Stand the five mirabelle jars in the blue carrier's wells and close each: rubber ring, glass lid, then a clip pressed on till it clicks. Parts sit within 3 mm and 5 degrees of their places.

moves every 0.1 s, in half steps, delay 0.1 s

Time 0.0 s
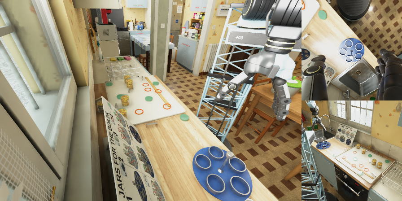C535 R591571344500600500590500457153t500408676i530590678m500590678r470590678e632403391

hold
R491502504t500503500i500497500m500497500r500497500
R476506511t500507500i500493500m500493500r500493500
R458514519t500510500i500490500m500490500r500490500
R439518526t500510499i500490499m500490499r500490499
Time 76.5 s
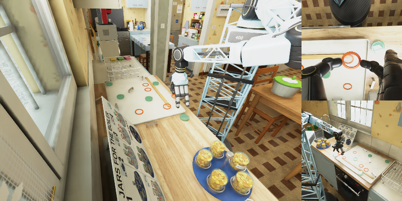C535 R550625433499600501528501404047t500462660i530605672m500533660r470595676e623521349

R558484387500494500500e623448481
R557486388501494497500e618450488
R557488388501494497500e612450495
R557488388499494498500e608452501
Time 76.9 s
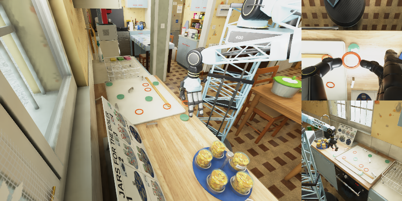C535 R562621409499600502532502405047t500462660i530605672m500533660r470595676e650510344

R557486388499494498500e604458507
R558488387499494498500
R557492388500494500500
R557492388500494500500e583470519
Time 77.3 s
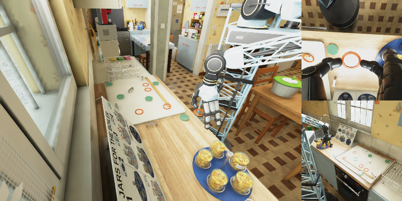C535 R574619384500600502536502407047t500462660i530605672m500533660r470595676e672501345

R557490388500494500500e580474521
R558494386500494500500e569480521
R558496386e558480520
R557500388497496499500e548488518
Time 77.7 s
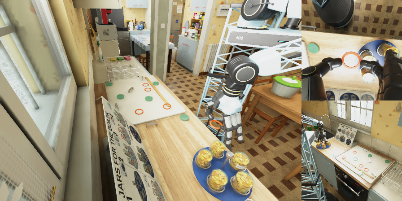C535 R586617360499600503540503408047t500462660i530605672m500533660r470595676e689495350

R557504390497496499500e545494517
R551512400e534502513
R542520415500498500500e524510509
R525526444e508518503
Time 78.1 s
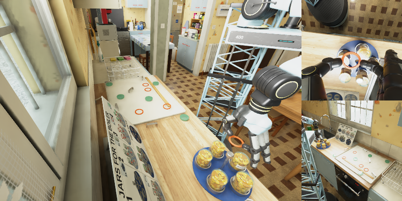C535 R598618337499600503542503409047t500462660i530605672m500533660r470595676e699494353

R513528472e497518499
R505520491e498512496
R501508497
hold
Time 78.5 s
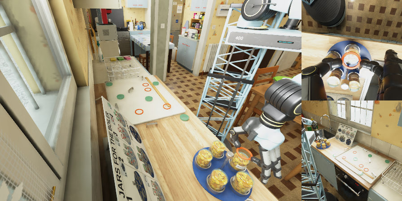C535 R602624329499600503543503410047t500462660i530605672m500533660r470595676e700497353

R499502503
hold
hold
R502512499
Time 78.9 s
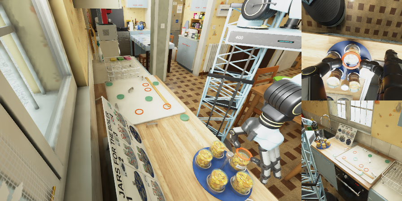C535 R602624329500600503543503410047t500462660i530605672m500533660r470595676e700497353

R502522499
R500524500
R498520501
R498516501
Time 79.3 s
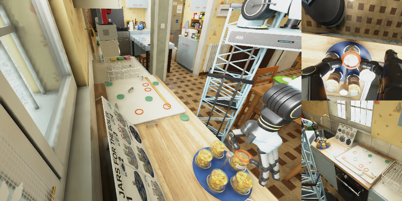C535 R602628328500600503543503410047t500462660i530605672m500533660r470595676e699499353

R500514500t500504498i500502499m500495499r500499500e503512501
R500506500t500501500i500501500m500498500r500499500e503510501
R500498500t500499501m500501500r500501500
R500498500r500501500
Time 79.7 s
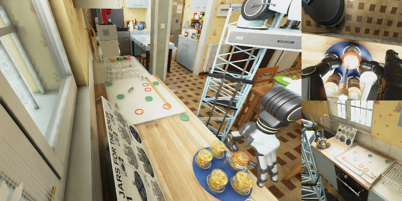C535 R602630329500600503543503410047t500462660i530606672m500533660r470594676e699501353

Rt500498502m500502500
Rt500498503m500502500
Rt500498504i500502499m500503502r500502499
R500498500
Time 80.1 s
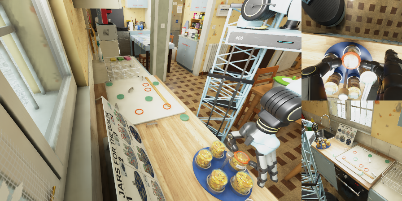C535 R602630329500600503543503410050t500461662i530605672m500534660r470596676e699501353

R500484500
R500468504t500499500
R492460526t500500499i500506496m500501502r500509495e506474499
R483462545500498500500t500501498i500510493r500517490
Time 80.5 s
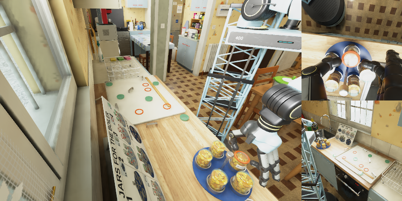C535 R602626329500600502543502410054t500459665i530606671m500536662r470597675e699498353

R487476534t500502497i500512491r500519487e485462496
R495492513i500510492r500516489e474448492
Ri500509492r500512491e467444491
Ri500505496e461444492
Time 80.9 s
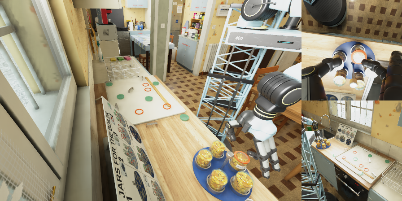C535 R600621335500600502543502410053t500461662i530617664m500537664r470616664e697490352

Ri500505496r500503497e464446494
R500498500i500505496e458444495
Ri500504496r500502498e456446496
Rr500503497e454452497
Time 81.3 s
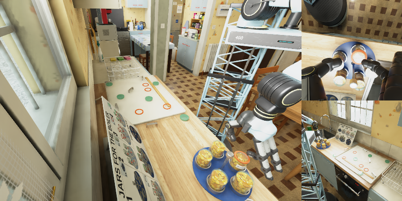C535 R600621335499600502543502410053t500461661i530622659m500537664r470621660e688478351

R501500502i500503497r500503497e460456499
Ri500503497r500505496e453456499
Re452458500
Rr500504496e454460501
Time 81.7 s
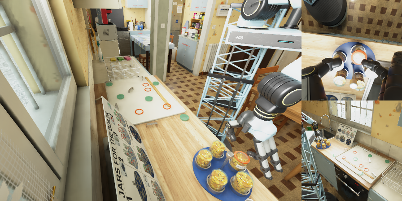C535 R600621335499600502543502410053t500461662i530621660m500537664r470621660e679468351

Rr500501499e455462503
Ri500503497e453464504
Re452466505
Re452468505
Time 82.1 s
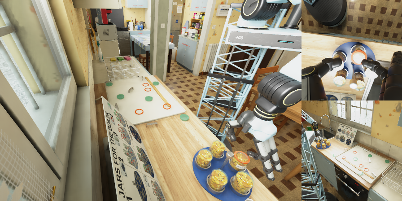C535 R600621335499600502543502410053t500461662i530620661m500537664r470625657e669460351

Ri500503497e454470506
R500500500502498499500e454474506
Ri500503497e454476506
Ri500506494e455476507
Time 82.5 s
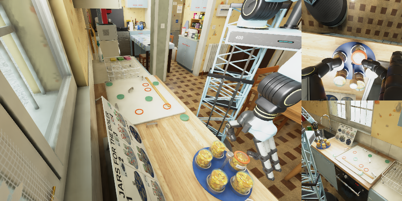C535 R600621335499600502544503410053t500461662i530619662m500537664r470625657e659454353

Re458478508
Re458480508
Re458480508
Re459486508
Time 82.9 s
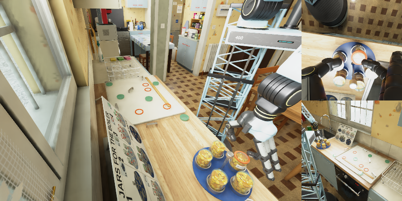C535 R600621335499600503544503410053t500461662i530619662m500537664r470625657e650449355

Ri500506495e464486508
Ri500503497e465486510
Ri500504497e465486510
Ri500503497e467488509
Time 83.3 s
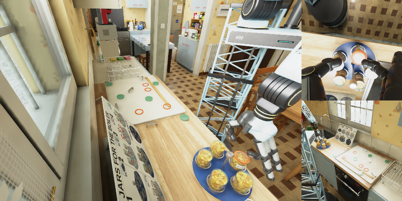C535 R600621335499600503544503410053t500461662i530622660m500537664r470625657e642446356

Re468490508
Re470490507
Re473492508
Re473492508
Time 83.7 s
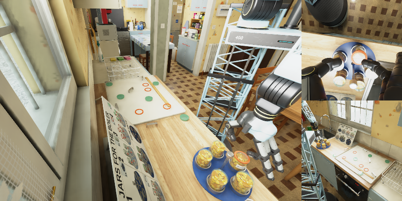C535 R600621335500600503544503410053t500461662i530624657m500537664r470625657e635444358

Re473494508
Re475494507
Re477494506
Re477494506
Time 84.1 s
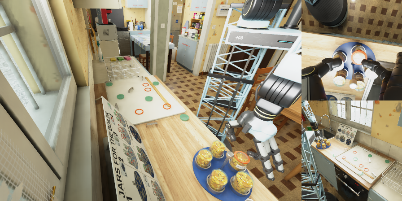C535 R600621335500600503544503410053t500461662i530625657m500537664r470625657e630443360

R502500499
Re479496507
hold
Re476496509
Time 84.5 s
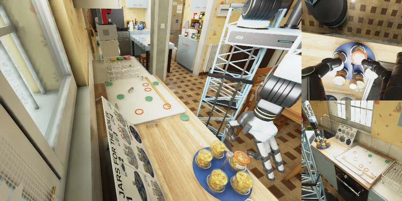C535 R600621335499600503544503410053t500461662i530625657m500537664r470625657e626442361

R497498503t500500499m500499499
R476494535500494500500
R447488577498488501500
R425486600497482499500
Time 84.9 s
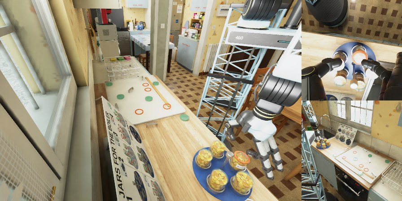C535 R598621337499600503545503411052t500461661i530625657m500537663r470625657e621441363

R418490604499478498500
R417494597499474498500
R417498593500474500500
R413498593500472500500
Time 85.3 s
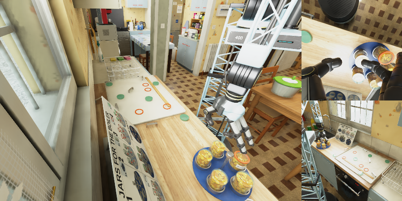C535 R582619359499600501559502419052t500461661i530625657m500536663r470625657e599436376

R409500590500470500500
R408502588502468499500
R407504585500468500500
R403504582499468498500
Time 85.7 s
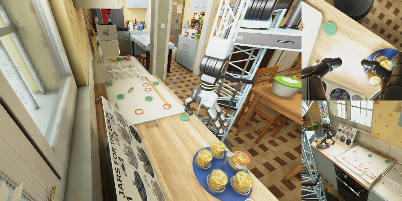C535 R563619379499600501576502435052t500461661i530625657m500536663r470625657e579435391

R401506583499468498500
R400508579500470500500
R400510575500470500500
R398512571500470500500
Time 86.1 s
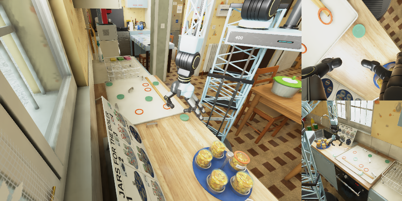C535 R542620396500600501589501455052t500461661i530625657m500536663r470625657e561437411

R396516570498472501500e437526593
R391518565498474501500e441532593
R391520559500476500500e444540594
R388526554500478500500e448550588
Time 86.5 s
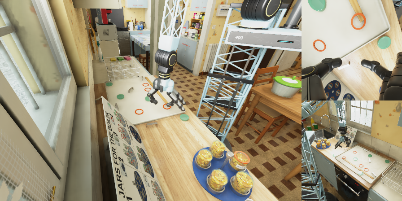C535 R519623412500600500597500476052t500461661i530625657m500536663r470625657e547443432

R387532545498482501500e453560579
R398540531498486501500
R413544518
R441544505499498503500
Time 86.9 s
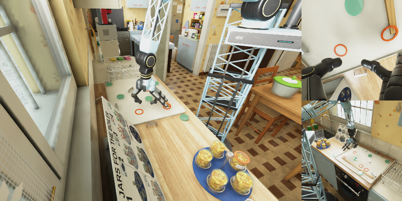C535 R496630422501600500599499490052t500461661i530625657m500536663r470625657e537455449

R466538498
R487524495501500502500
R497510497
R502504499
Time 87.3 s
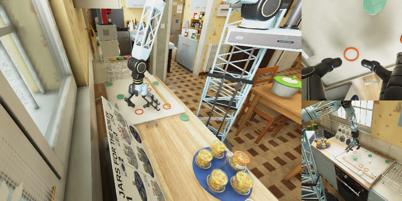C535 R487638423501600500600499491052t500461661i530625657m500536663r470625657e533466452

hold
R502500499
hold
hold
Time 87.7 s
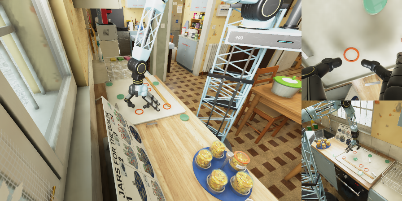C535 R487639423500600500600500491052t500461661i530625657m500536663r470625657e533466451

hold
hold
R502498499
hold
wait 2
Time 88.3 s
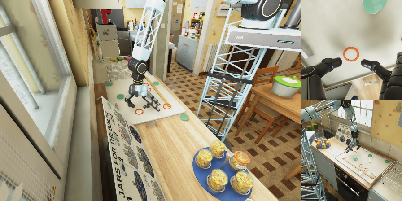C535 R487638423500600500600500491052t500461661i530625657m500536663r470625657e533466451

R500524500
R499544503
R499546503
R498532501
